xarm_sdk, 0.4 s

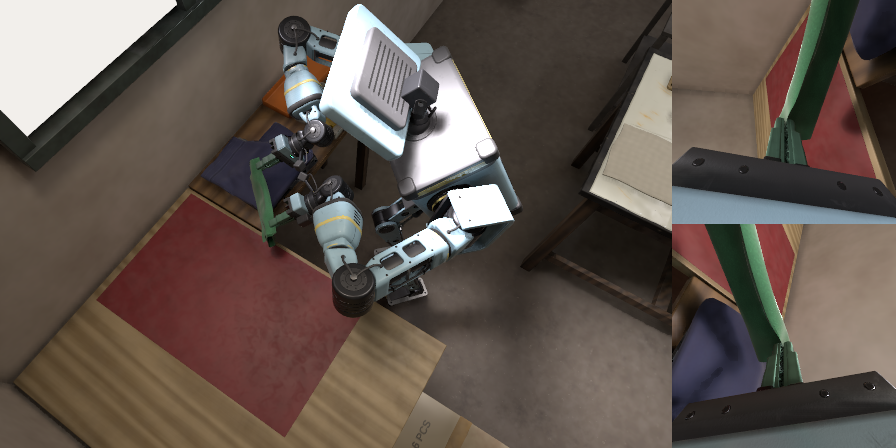R 527 -140 180, 88 0 -47, 47 0 88, 2. L 525 60 181, 88 -1 -47, -47 0 -88, 2. Base. Camera 498 660 1364, -11 -42 -90, -97 25 0
right.set_servo_cartesian([526.6, -139.8, 180.4, 118.1, 0.0, 89.9])
right.set_gripper_position(16)
left.set_servo_cartesian([525.4, 59.8, 181.3, -118.0, -0.1, -90.4])
left.set_gripper_position(16)
base.move(0.0, 0.0, 0.0)

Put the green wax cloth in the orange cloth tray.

right.set_servo_cartesian([527.2, -139.2, 180.3, 118.1, 0.1, 89.8])
right.set_gripper_position(39)
left.set_servo_cartesian([526.0, 60.4, 180.9, -118.0, -0.1, -90.5])
left.set_gripper_position(0)
base.move(-0.2, -8.3, -2.6)
